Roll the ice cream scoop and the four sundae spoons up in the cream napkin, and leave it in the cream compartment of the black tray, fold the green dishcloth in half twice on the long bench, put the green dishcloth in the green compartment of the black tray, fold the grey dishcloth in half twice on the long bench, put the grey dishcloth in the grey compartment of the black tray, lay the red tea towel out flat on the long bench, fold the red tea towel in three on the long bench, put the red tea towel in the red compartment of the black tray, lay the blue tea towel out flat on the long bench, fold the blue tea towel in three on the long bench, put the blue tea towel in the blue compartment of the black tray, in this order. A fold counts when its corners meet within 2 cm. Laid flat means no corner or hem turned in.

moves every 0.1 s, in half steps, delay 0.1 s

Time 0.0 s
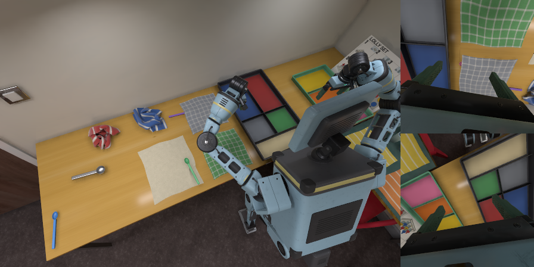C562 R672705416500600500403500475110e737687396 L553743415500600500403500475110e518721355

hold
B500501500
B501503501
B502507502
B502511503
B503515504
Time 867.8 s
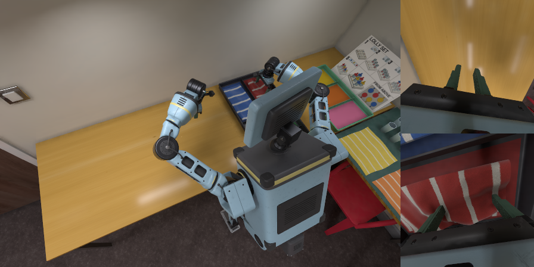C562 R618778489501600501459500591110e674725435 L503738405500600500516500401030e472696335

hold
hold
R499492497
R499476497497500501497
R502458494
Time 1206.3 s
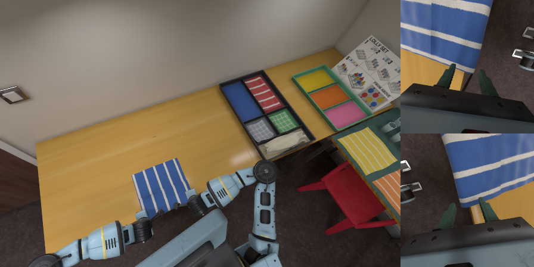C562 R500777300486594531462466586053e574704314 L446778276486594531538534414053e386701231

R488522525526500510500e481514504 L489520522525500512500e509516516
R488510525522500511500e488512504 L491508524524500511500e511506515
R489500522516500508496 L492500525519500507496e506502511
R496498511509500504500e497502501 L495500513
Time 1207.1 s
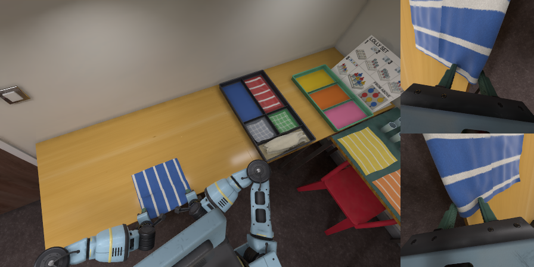C562 R497780306477583551467444576049e570706315 L443781281477583551534555424049e387704234

R503478497498500499497 L501478498500500500497
R503480499 L503480499
R502486501 L503488499
R502494501 L500494500
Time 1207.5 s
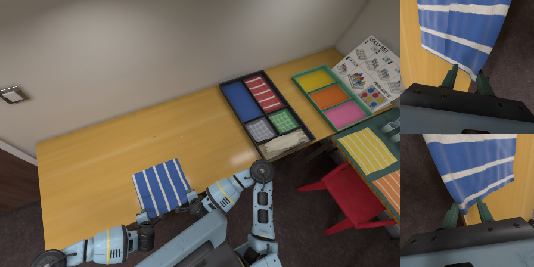C562 R498776305477583551466444576042e572703314 L444776281477583551534556424042e387702232

hold
hold
hold
R501502498500500500494 L502500501500500500494
R499504497 L503502499
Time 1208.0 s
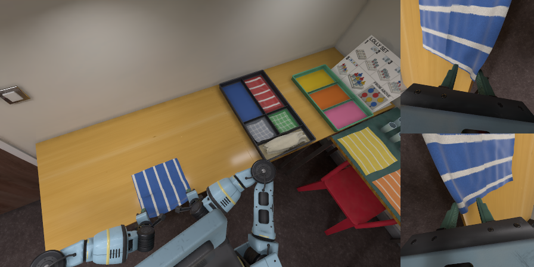C562 R498775305477583551466444576042e573703314 L444776281477583551534556424042e387701232

R499504497502500501492 L503504499500500500492
R501504496502500501492 L503504497500500500492
R501504496 L503504497500500500492
R501504498500500500492 L503502497500500500492
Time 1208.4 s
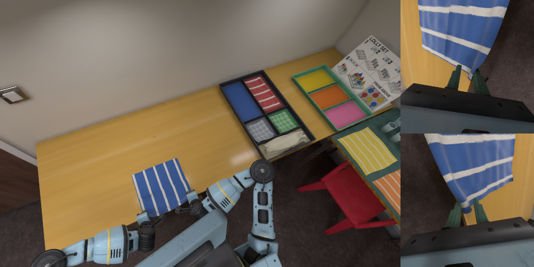C562 R498776304477583551466444575028e572704314 L444776281477583551534556424028e388702233

R501504496 L501502496500500500494
R501504496500500500492 L501504496500500500492
R501502496 L502506494
R501502496500502500496 L502506494500500500497
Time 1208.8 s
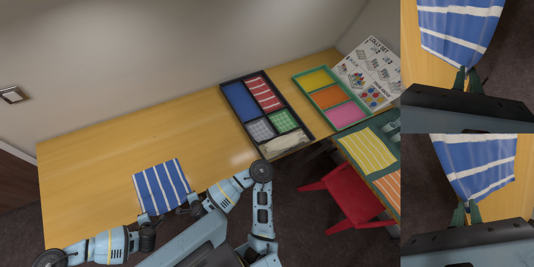C562 R498776304477583551466444575012e572704315 L445777280477583551534556424012e388702233

R502504494 L502504494
R502504494500500500497 L502504494500500500497
R502504494 L502504494
R502506494 L502504494500500500497
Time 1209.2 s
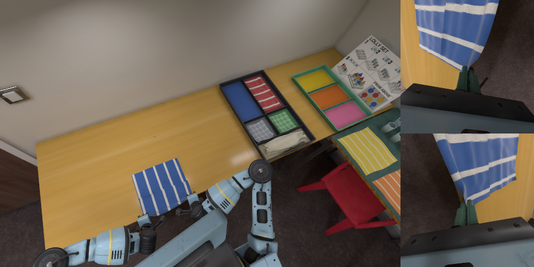C562 R498777303477583552467444576003e571705315 L445778279477583551534556424003e388703234

hold
R501502498498500499497
R501502498
hold
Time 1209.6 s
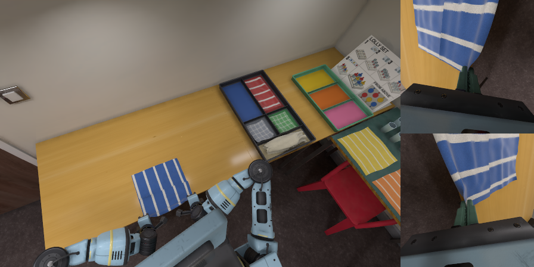C562 R499777302477583552467444576003e571705315 L445778278477583551534556424002e388703234

hold
R500496500497500497500 L499494502496500499500
R497490501493500495500 L499486504493500497500
R496480505489500496500 L497476507489500496500
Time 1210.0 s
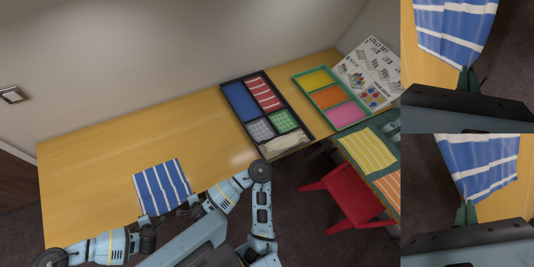C562 R499777302478584550466445576003e571705315 L445777278478584549534554423002e388703234

R497472507485500494500 L496470509485500494500
R498470510483500493500 L496468511483500493500e496472481
R496470511483500493500e514476491 L496472511484500492500e498476484
R495472513482500491500 L495472513482500491500
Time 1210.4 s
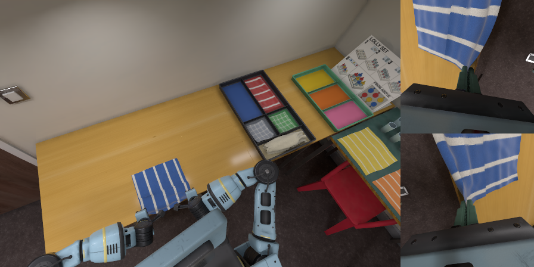C562 R498771304482590541464456582003e574701313 L444771280481590540536544418002e387698230

R492472516480500490500 L494472515479500492500
R493476517479500492500 L493474517479500492500
R493474517479500492500 L493474517480500490500
R493474517480500490500 L492474516480500490500
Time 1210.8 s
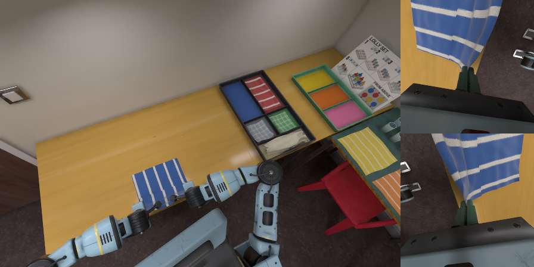C562 R497765307488595527461470587003e576698312 L443765284488596526539529413002e387695228

R493474517482500491500 L492474516482500491500
R495480513485500494500 L495480513485500494500
R497486507489500496500 L497488507489500496500
R499494504493500497500 L499494504493500497500
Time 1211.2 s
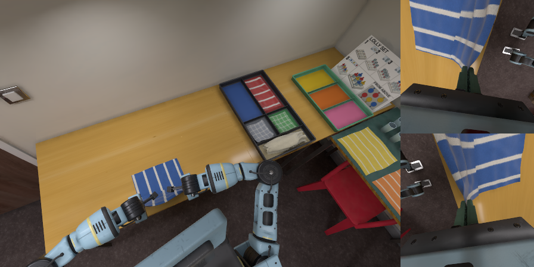C562 R495760310493599515460484590003e575697312 L442760286493599514540516410002e387695229

R499498502
R500500500
hold
B501500500
B510500500
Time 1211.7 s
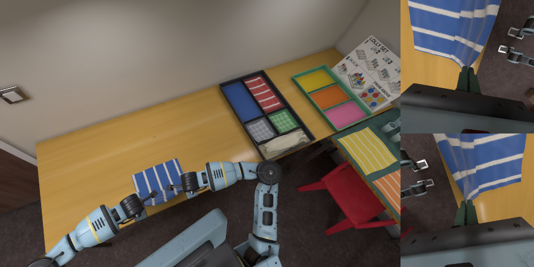C562 R495760310494599513460486591003e574697312 L442760287494599512540513409002e387695229

B524500499
B539501499
B549501499
B550501499
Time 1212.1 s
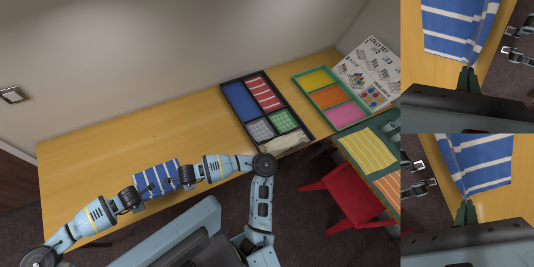C562 R490759321494599513460486591003e571697320 L437760297494599513540514409002e383695238

B544501499
B531501499
B515500499
hold
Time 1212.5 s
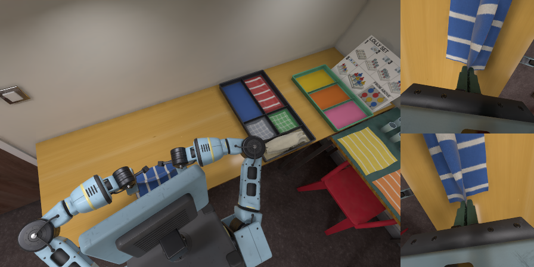C562 R483760338494599512460487591003e563697338 L429760314495599512540513409002e375695255

hold
hold
hold
hold
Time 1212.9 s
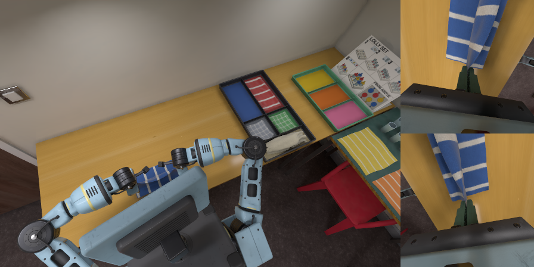C562 R484760336494599513460486591003e563697338 L430760313494599512540514409002e375695256

hold
hold
R499502504494500498500 L499502504494500498500
R497506507489500496500 L497506507491500496500
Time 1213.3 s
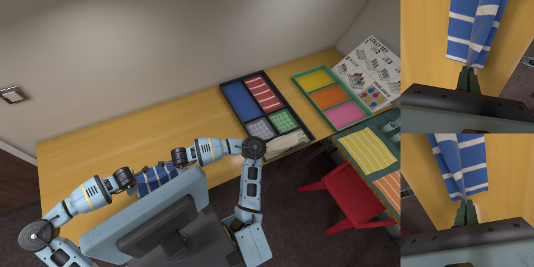C562 R484760337494599512460486591003e563697338 L430760313495599512540513409002e375695256

R493510512485500494500 L496510511486500492500
R490512515482500491500 L495512513480500490500
R489514517478500489500 L492512514478500491500
R492516516478498491500 L492512516479500492500
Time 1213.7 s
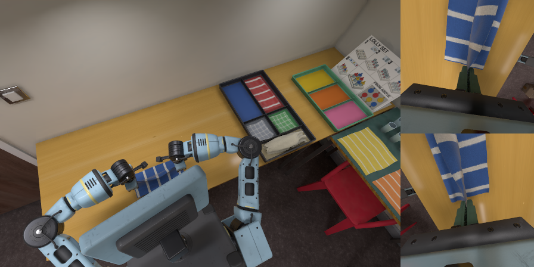C562 R482762340500600500460500592003e560700339 L429762316500600499540499408002e376698259

R492514514479498492500 L492514516480500490500
R492512514480500490500 L494514515480500490500
R492514514478500489500 L494514515478500491500
R492516514478500491500 L495514513478500491500
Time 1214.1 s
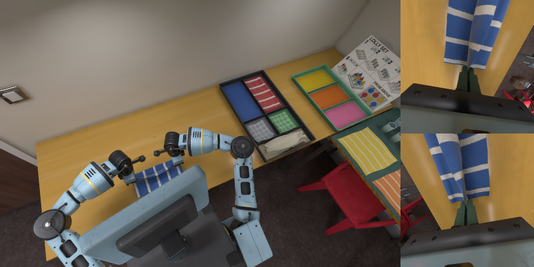C562 R480765343507598484460518590003e553704341 L427765319507598484540482410002e379703264

R494516515479500492500 L495516513479500492500
R494516515480500490500 L493516512479500492500
R493518512478500489500 L493518512478500489500
R495522513478500489500 L495522513478500489500
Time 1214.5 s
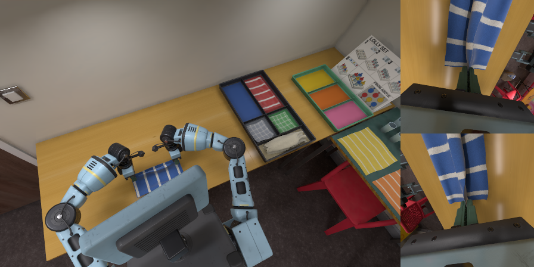C562 R479768346514594468462535586003e546709341 L426768322514594468538465414002e384708270

R496524511480500490500 L496524511479500492500
R496522509479500492500 L496524509479500492500
R496522509478500491500 L498524510478500491500
R496522511480500490500 L498524510479500492500
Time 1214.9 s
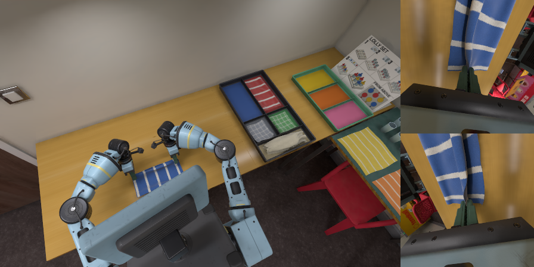C562 R478773348520586453465551579003e537716341 L425773324521586454535449421002e390715276

R496518509484498492500 L497518507483500493500
R498510506490498494500 L497512503489500496500
R499506502495500496500 L500506500494500498500
L500502500
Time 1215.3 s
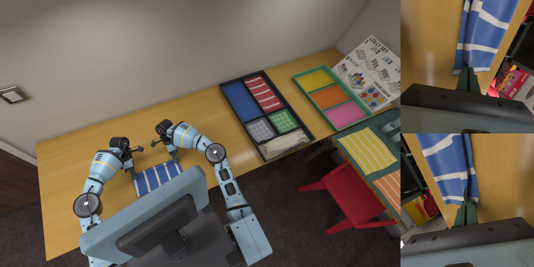C562 R477776350525579445467561572003e528722339 L424777326524580444532439427002e397722281

hold
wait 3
R501500498
L501500498
R501500498497500501500 L501500498498500499500
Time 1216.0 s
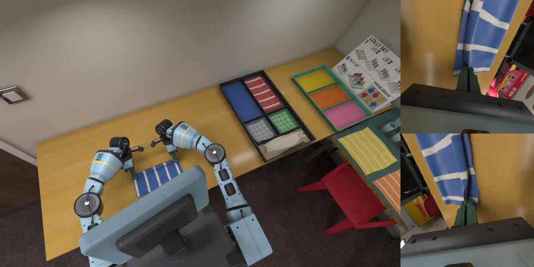C562 R477777350525579445468561572003e527722339 L424777326524579444532439427002e398722281

hold
hold
hold
R501498498500500500514 L501498496500500500514
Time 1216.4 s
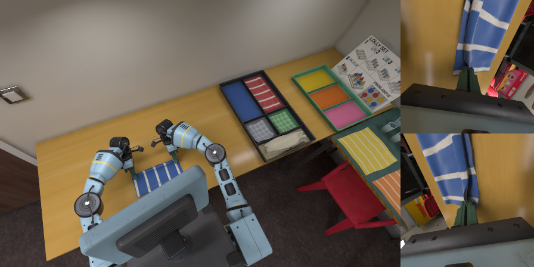C562 R477777350525579444467561572003e528722339 L424777326525579444532439428002e398722281

R502496494500500500509 L502496494500500500509
R503496493 L500496494
R502498494500500500506 L500496494500500500506
R502498494 L502496494
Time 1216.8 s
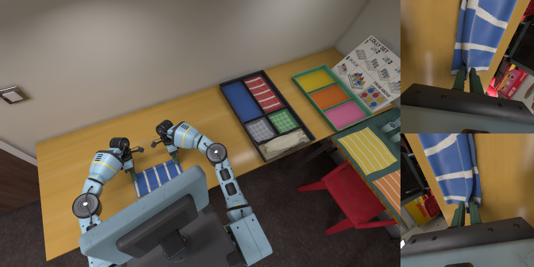C562 R478776349525579444467561572013e529722339 L425776324525579444532439428012e397722281

R501494496 L501494496
R499486504 L498486506
R495476513502500501505 L492476516502500501504
R491462522506500502500 L488462521506500502500
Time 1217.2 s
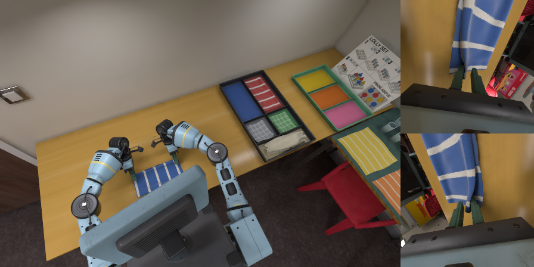C562 R478774349525579444467561572023e529721339 L424774325525579444532439428022e396721280

R492450527511500504505 L484448519511500504506
R493444523519500507500e511452500 L481442516519500507500e487448489
R497442518524500509504 L480444514524500511504
R505446510528500511500 L483450506527500513500
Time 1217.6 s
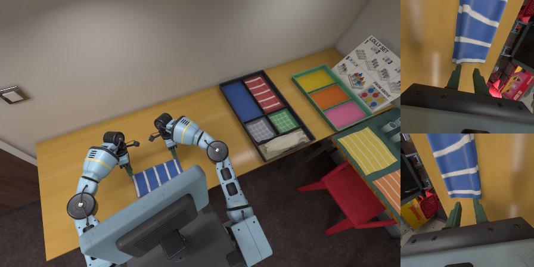C562 R476763354521586453465552578032e529714339 L421763329521586453535448422032e396713280

R511452504529500513503 L486454497530500512503
R514456497529500513500 L491460486530500512500
R516458491529500513504 L492462477529500513503
R518460488529500513500 L492462476529500513500
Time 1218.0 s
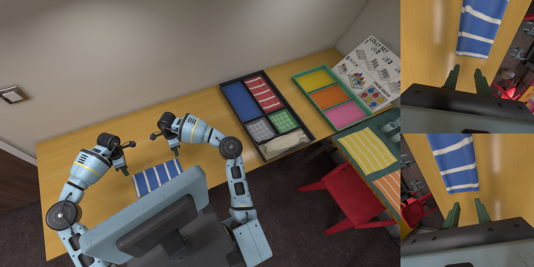C562 R478753354513595473461530587039e541703340 L418753327512595473538470413038e387703271

R518462488527500513500e559458491 L492464476530498512500
R515470489522500511500 L495470481524500509500
R512480492516500508500 L497478486517500507500
R505492498509500504500 L498490493
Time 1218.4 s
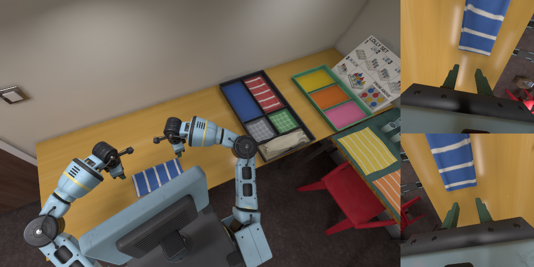C562 R482745351504600491459509591038e554695338 L417746322504600492540491409038e379695260

R502498501502500501504 L498498499502500501505
hold
L500500500500500500497
hold
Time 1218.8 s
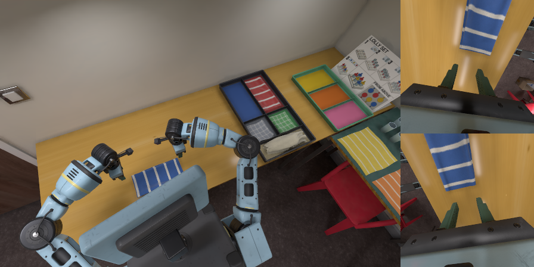C562 R482745352503600494459507591042e556694338 L416745322503600494541494409041e377694258

hold
hold
R498514499502500501503 L504512501
R496528499 L506528500
R494544498504500501500 L511544500501500503505
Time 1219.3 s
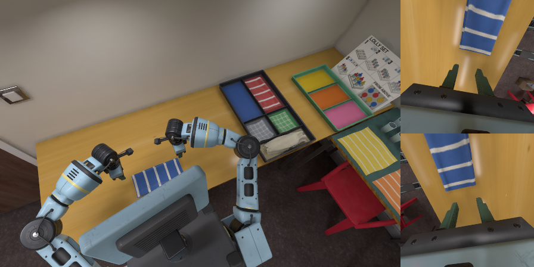C562 R482746351502600494459506591043e556695338 L417746322503600495541494409040e377694258

R495554496504500501497 L513554501505500504503
R496560494504500501500 L517560500506500502500
R496560494506502502500 L517562500504500501500e499518508
R494560493506500502500 L518560503504500501500e503516510
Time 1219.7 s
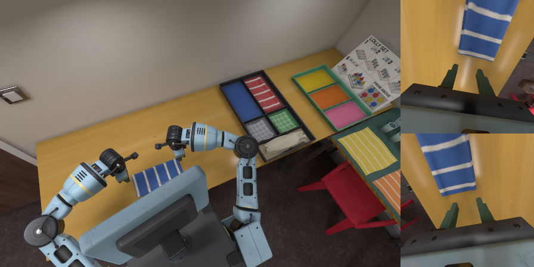C562 R481757351502600497459504591042e556699339 L420757322501600497541497409043e377699260

R492558493504500501500 L518556503504500501500
R493560495502500501500e493522506 L513558501504500501500
R494556498502500501504e494518504 L506558502
R496550499502500501500e496520505 L500550500
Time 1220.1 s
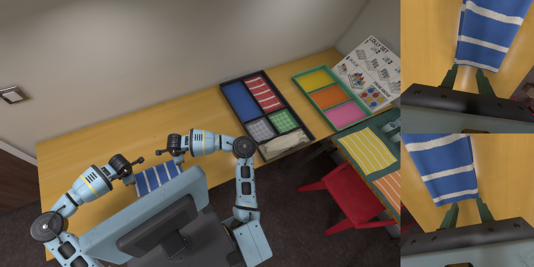C562 R480770349501600500459500591042e555704341 L423770323500600499541500409043e377702262

R500538500500500500497e499520504 L499538497e497520503
R499516502e500506500 L499514502
R501512498500500500500 Le498510499
hold
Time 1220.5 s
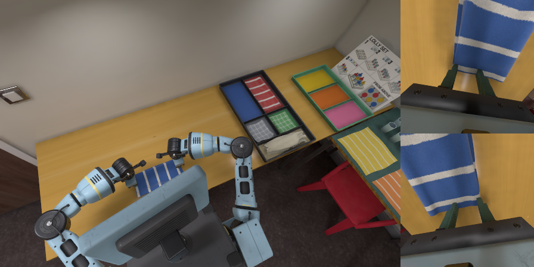C562 R480779349501600500459500591044e554708341 L423779322500600499541500409043e377708263

hold
hold
hold
hold
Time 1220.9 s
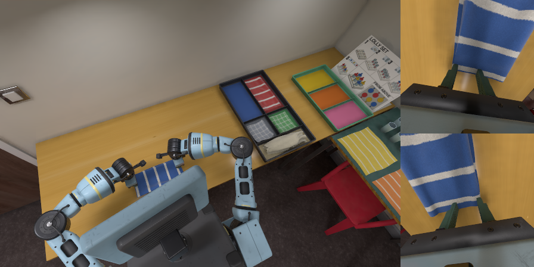C562 R479778349500600501459499591044e554708341 L423778323500600500541500409043e377707263

hold
R502502501 L500504500
R502508501 L500510500
R500514500 L500512500
R500514500 L500514500
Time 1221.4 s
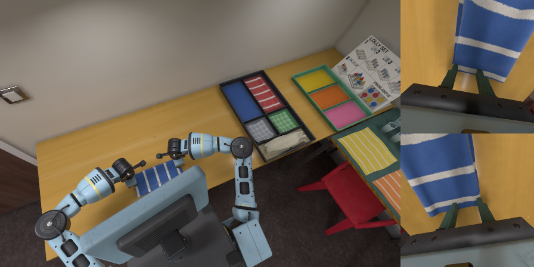C562 R479779349500600501459500591044e554708341 L423779323500600500541500409043e377707263

R500516500 L500516500
hold
hold
hold
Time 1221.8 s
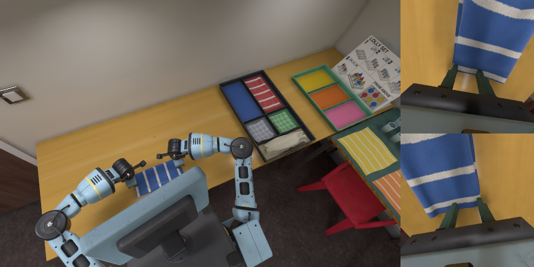C562 R479779349500600501459499591044e554708341 L423779323500600500541500409043e377707263

R500514500
L500514500
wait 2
R501502498 L500504500
R501490498500500500504 L500492500
R496476500500498500500 L494474498
R490462503500494500505 L488460498
R483462504500488500500 L478458496
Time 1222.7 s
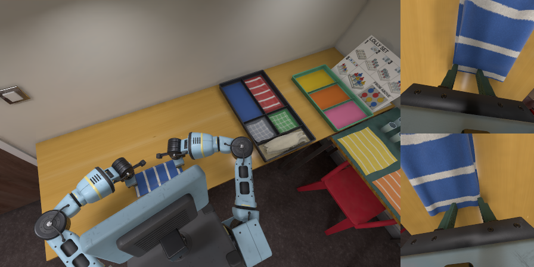C562 R479777349500600500459500591048e554707341 L423777323500600500541500409043e377706263

R479466511500484500504 L472462494500500500503
R473470513500482500500 L471464491
R473470513500482500504 L469466490500500500495
R473470513500482500500 L469466492
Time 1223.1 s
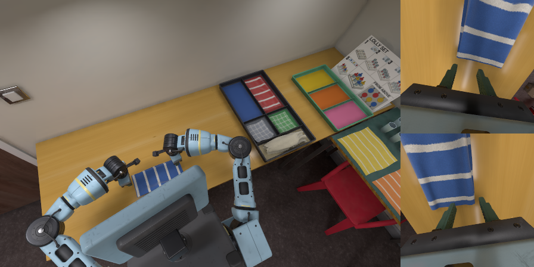C562 R475769351500600500449500586053e551705341 L417768321500600500541500409046e374703258

R475470514500484500500 L470466495
R480476512500486500500 L475470497
R486484508500490500500 L484478498
R492492503500494500500 L493488497
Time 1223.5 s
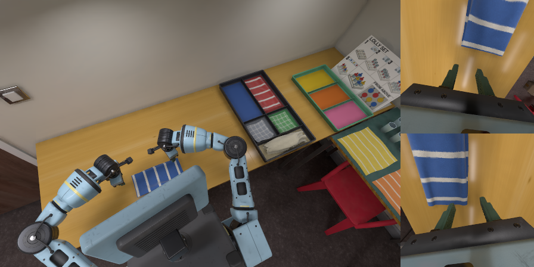C562 R470763354500600500439500579057e545703340 L411761320500600500541500409041e372701254

R497498503500498500505 L496496499
hold
L500500500
hold
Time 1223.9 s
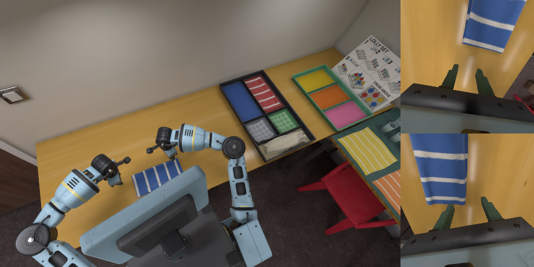C562 R468762354500600500437500578062e544703340 L410760319500600500541500409041e371700253

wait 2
R502500501500500500503 B495500500
B484500500
B468500501
R503494493502500501494 B455501501
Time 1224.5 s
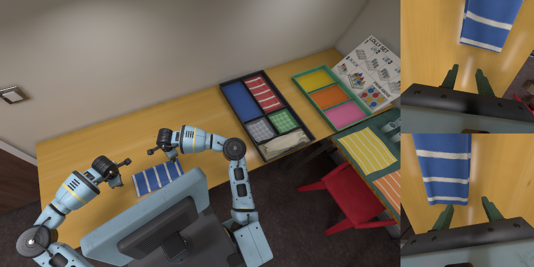C562 R470763351501600499437501578065e545703337 L411760316500600499541499409041e372700250

B449501501
B452501501
B461500501
B475500501
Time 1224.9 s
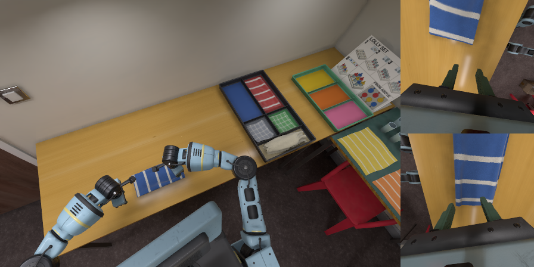C562 R478761330500600501437500577059e553703319 L420759295500600500541500409041e380700231

hold
hold
hold
hold
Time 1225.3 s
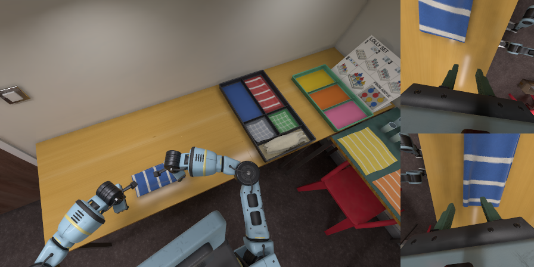C562 R480762327500600500436500577059e555703313 L421760292500600500541500409041e383700225

hold
hold
hold
R494502500500492500503 L497496501
